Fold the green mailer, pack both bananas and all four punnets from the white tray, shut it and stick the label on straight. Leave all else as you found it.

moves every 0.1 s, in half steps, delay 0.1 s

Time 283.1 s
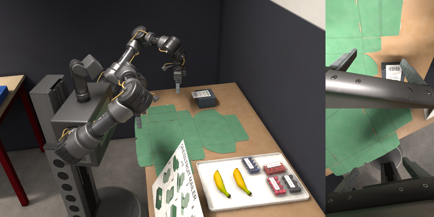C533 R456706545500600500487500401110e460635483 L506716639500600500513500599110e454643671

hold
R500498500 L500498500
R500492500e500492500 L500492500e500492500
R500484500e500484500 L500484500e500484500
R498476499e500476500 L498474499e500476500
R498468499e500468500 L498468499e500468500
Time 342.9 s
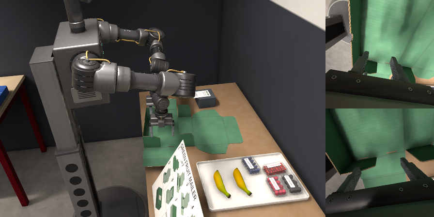C533 R480739554499600500600501499100e506639508 L469730584500598483600499498055e473641653

L403510502e491530498
L430536500e485544496
L460562500
L484578501
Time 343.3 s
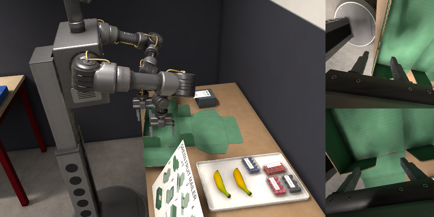C533 R479739554499600500600501498100e506639508 L454735584500598483600499498055e471647652

L497578500
L500550500
L502518501
hold
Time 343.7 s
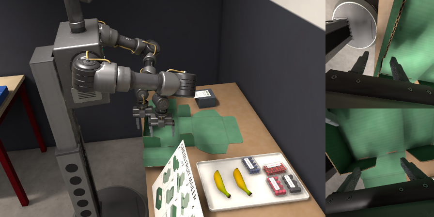C533 R480739554499600500600501499100e506639508 L453748584500599483600500498055e465658653

hold
L501500498500500500460
L503500500500500500460
L501500498500500500460
R498502499 L500500500500500500460
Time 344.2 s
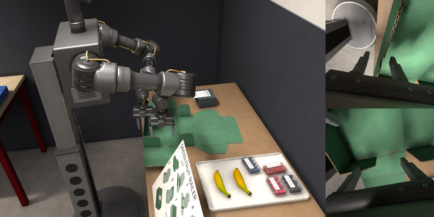C533 R480739554499600500600501499100e506639508 L454748584500599483600500498036e465658653

R501482498 L500500500500500500471
R511460496
R542458494
R572472494
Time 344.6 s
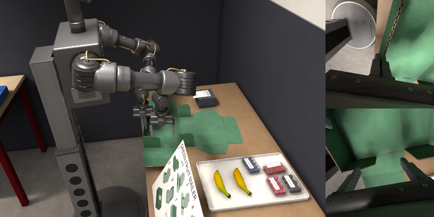C533 R481734553500600500600500499100e508634506 L454748584500599483600500498003e465658653

R591486496500502500500
R598496496
R598502496
R592510497
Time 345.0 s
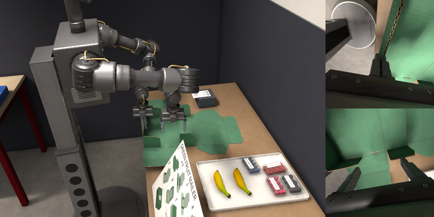C533 R500731553500600500600500498100e510630501 L454748584500599483600499498003e465658653

R566532499e497512508 L500504500
R534556501e492528514 L500508500
R510568500 L499510502
R502566501 L499512502
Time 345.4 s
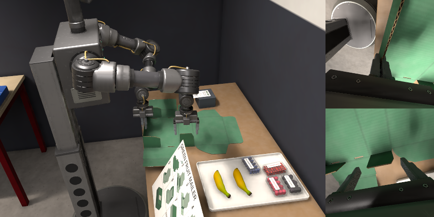C533 R512737552499600500600501498100e509633503 L454748584500599483600499498003e465658653

R499544502
hold
R500502500
hold
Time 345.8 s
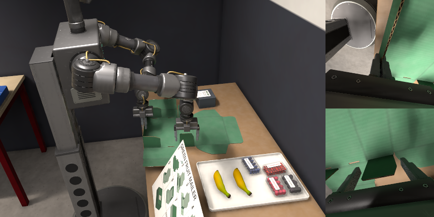C533 R512746553500600500600500498100e507639505 L454748584501599483600499498003e465658653

hold
R497502500
R493502500
R488502499
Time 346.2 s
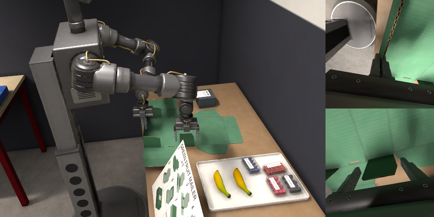C533 R511747552500600500600500498100e507639504 L454748584501598483600499498003e465658653

R488500499
R488496499
R490490500
R489484502
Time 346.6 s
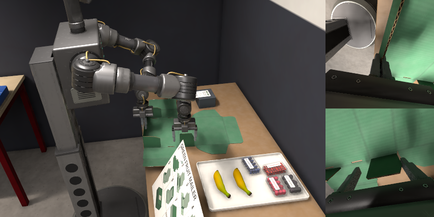C533 R509746552500600500600500498100e507640504 L454748584501598483600499498003e465658653

R483480502
R478476503
R473474502
R466474502
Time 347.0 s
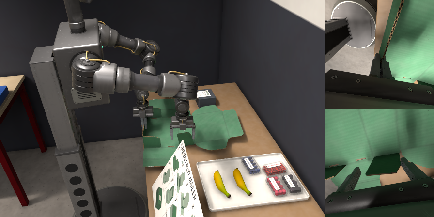C533 R506743552501600500600499498101e508637503 L454748584500598483600499498003e465658653

R459476502
R453480502500498503500 L504512501500498500500
R450486503e501492506
R448492503
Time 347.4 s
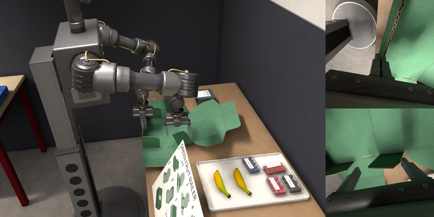C533 R499737552502600500600498498101e508635502 L453748584499598483600500497003e465658653

R448498503
R448504503 L502512501
R448510503
R449516502
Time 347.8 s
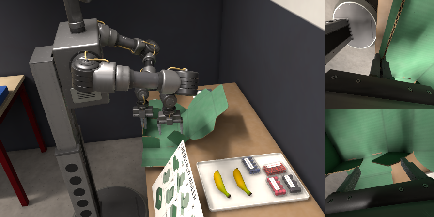C533 R490734553503600501600497498101e508634504 L453748584499598482600500497003e465658653

R452520501
R454526501
R460530500
R467528498499500512500
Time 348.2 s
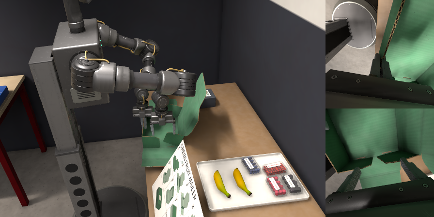C533 R480736554503600501600497498100e507637507 L453748584500598482600500497003e465658653

R477524498499500514500
R484520498
R491518498498500509500
R497516498
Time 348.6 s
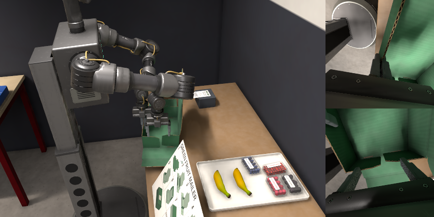C533 R474738554499600501600501499099e506641508 L453748584500598482600499497003e465658654

hold
hold
hold
L504506501502498501519
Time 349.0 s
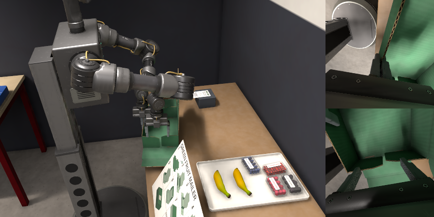C533 R473739554498600501600502499099e505642508 L453748584500598482600499497003e465658654

L504496501
L503462500500500500500
L502426501e530446500
L505414514
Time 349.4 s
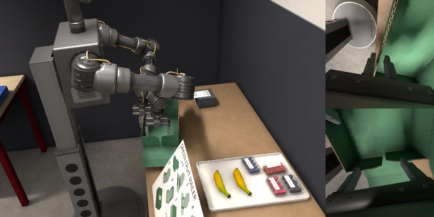C533 R474738554497600501600503499099e505641508 L453740584500598482600499497022e468653653

L510422533500502503500
L521452566
L530480593499500502500
R504512498498502503500 L535496604497500500500
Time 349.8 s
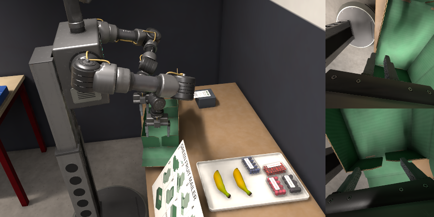C533 R474738554497600501600503499099e505641508 L457729596500598482600500497022e465642666

L537500608
L538500606497500500500e429466592
Re500502500 L539498604e430462580
L541498606
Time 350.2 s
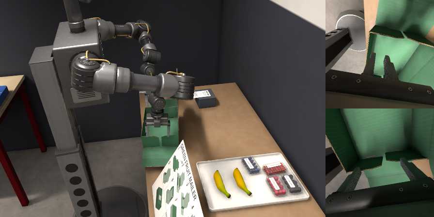C533 R473738554496600500600504498099e505641508 L463729616500598480600500497022e454637682

L540502607
L538508606497500500500
L538516606
L538524603497500500500
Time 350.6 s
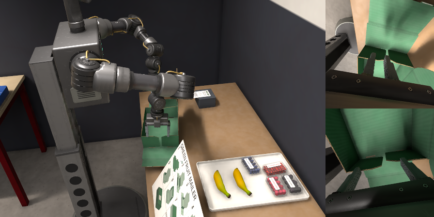C533 R473738554496600500600504498099e506641508 L472730641499598479600500497022e439631696

L537532600497500500500e476498515
L537536600496500499500e490500507
L536534592e493506502
L523522560e501506498
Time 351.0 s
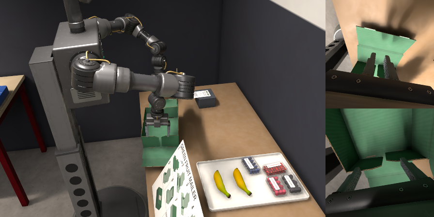C533 R473738554496600500600504498099e506641508 L479737662499597476600500496022e435631698

L510508520500500500500e501502498
L504500501
hold
hold
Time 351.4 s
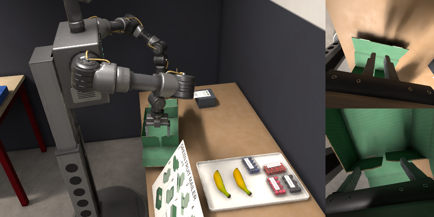C533 R473738554496600500600504498099e506641508 L480738664499597476600500496022e435631698

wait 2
L506502499
hold
L504502498
hold
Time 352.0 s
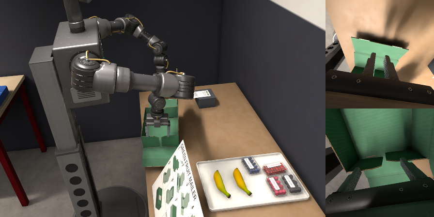C533 R473738554496600500600504498099e506641508 L480738664499597476600500496022e436632697

hold
L503518520494498501478
L502538541489498502500
L500548553484500501500
L504550548486500499500
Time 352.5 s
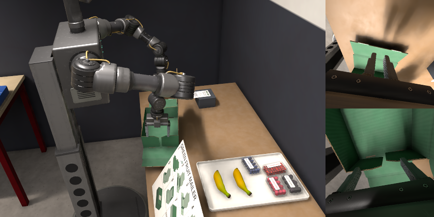C533 R473738554496600500600504499099e506641508 L480741668499596472600500497012e435634697

L502562531492500501500
L500572513
L501554496
L502526487
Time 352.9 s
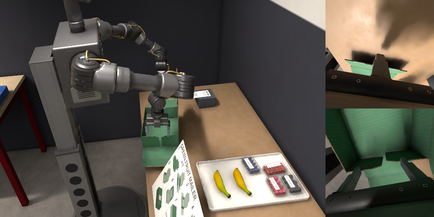C533 R473738554496600500600504498099e506641508 L480756675498594465600501497000e438645691

L502508477
L498502469
L501494466
L502486464
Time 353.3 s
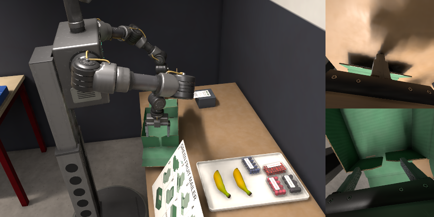C533 R473738554496600500600504498099e506641508 L480757671499594466600500497000e438645691

L504472465
L501458466
L500438463
L500422460e490450523
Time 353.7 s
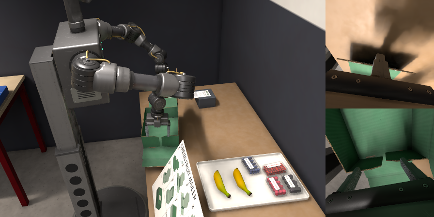C533 R474738554496600500600504498099e506641508 L480752664499594466600500497000e437642693

L500424453
L499434444
L500442437
L502450431
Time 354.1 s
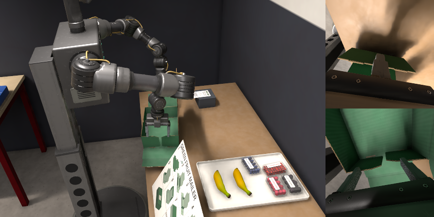C533 R473738554496600500600504498099e506641508 L479736654499594466600500497000e435633697

L502458424
L502464421
L501474416
L498484413e539502474
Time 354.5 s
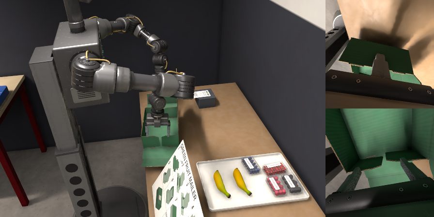C533 R473738554496600500600504498099e506641508 L479727639499594466600500497000e438631696

L496496415e544506468
L499502424
L499504452
hold
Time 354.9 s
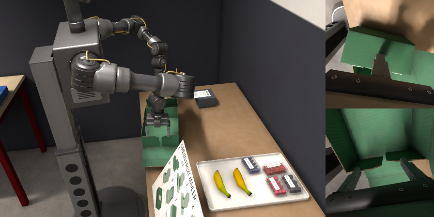C533 R473738554496600500600504498099e506641508 L479725621499594466600500497000e448633689

hold
hold
hold
L502512474
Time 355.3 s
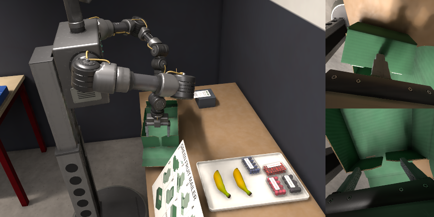C533 R473738554496600500600504498099e506641508 L478725620499594466600500497000e448633689

L500522453503500500500
L499530452513500500500
L501532466523500500500
L500534473528500499500
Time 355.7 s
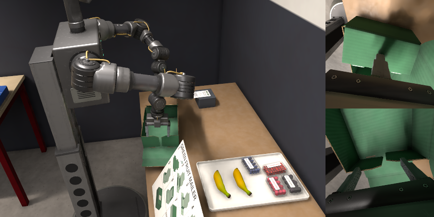C533 R473738554496600500600504498099e506641508 L478728613499595469600500497000e453636683

L502536474533500500500
L502538471533500500500
L502540471531500498500
L503542482520500493500
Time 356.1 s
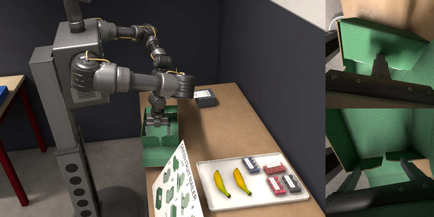C533 R473738554496600500600504498099e506641508 L478736608499600490600500497000e465640668

L504540495508500489500
L503540512502500487500
L503538520501500486500e481522518
L502536524499500484500e476520525
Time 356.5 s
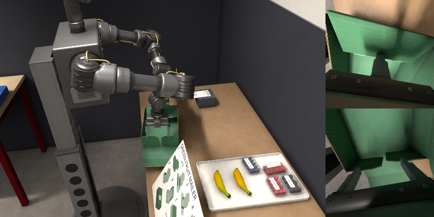C533 R473738554496600500600504498099e506641508 L478745607508600500600492497000e466647661

L502532527498500486500
L504528531498500489500
L503526532500500490500
L503530520
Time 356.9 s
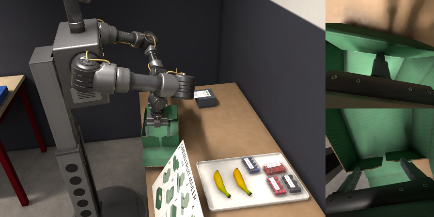C533 R474738554496600500600504498099e506641508 L478751612517598499598483497000e461650667

L502534507
L503530502
L502522501
L503516502
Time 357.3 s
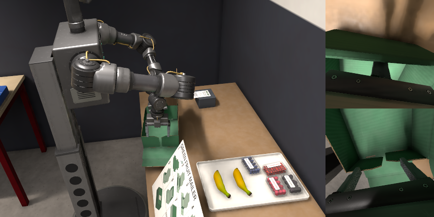C533 R474738554496600500600504498099e506641508 L478756613519598499598481497000e459654667

L503512502
L502510504
L502510504
hold
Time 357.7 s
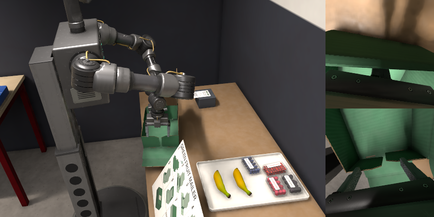C533 R474738554496600500600504498099e506641508 L478758613519598499598481497000e459655667

hold
R502494497498502499460 L502510504
R503478492501502496460
R501466488504502495460 L502510504
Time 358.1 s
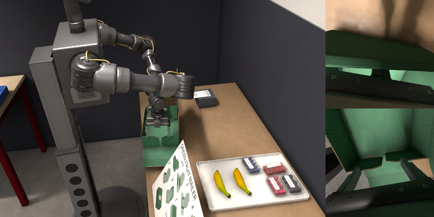C533 R474738553497600500600503498100e506640508 L478758613519598499598481497000e459655667

R501464478505502494460
R504478465510502493460 L501510508
R508494453515500494460 L502510517
R506506445515500494470e506508412 L502510527
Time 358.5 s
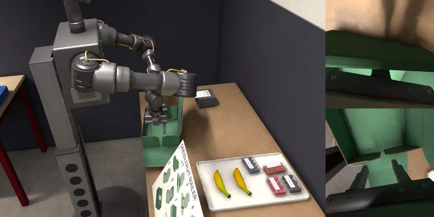C533 R474731549502600505600498497052e508636503 L478758613519598499598481497000e459655667

R504508445515500494500e500512410 L502510534
R500510450512500494500e496518409 L503510540
R500514453509500494500e489522412 L502512544
R499516454509498494500e483522412 L500510540
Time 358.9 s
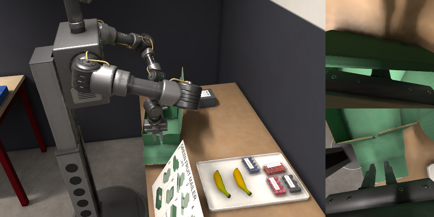C533 R475733536507598516600494496022e507640480 L479758619519598499598481497000e456653672

R499518454509498494500 L500510537
R499518454508500496500 L501510526
R498516459508500496500 L501510518
R499512474
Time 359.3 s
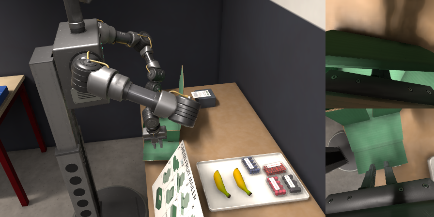C533 R474737526510597522599490496022e502645461 L479758624519598499598481497000e453652675

R500506490
hold
hold
hold
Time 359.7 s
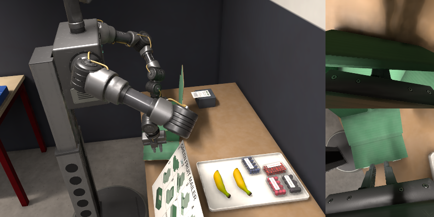C533 R474738523511597524599489496022e500646458 L479758624519598499598481497000e453652675

R500500503
R500502500502500501478
R502518484507498500500 L500510503
R502536464512498501500 L502510501
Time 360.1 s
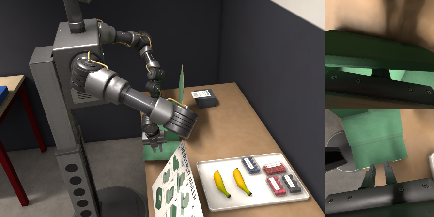C533 R474738524511596525599490497018e498647454 L479758625519598499598481497000e453652675

R503544450514498498500
R503548450514498498500
R504562468e448526446
R504570491506500499500e472534491
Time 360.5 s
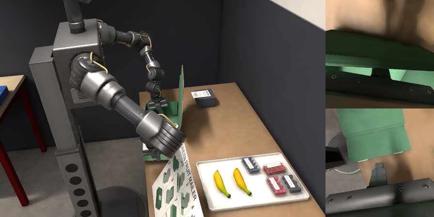C533 R474748514510594533599490497000e485653436 L479758625519598500598481497000e454652675

R502552507
R500526513
R500508523
R502502531
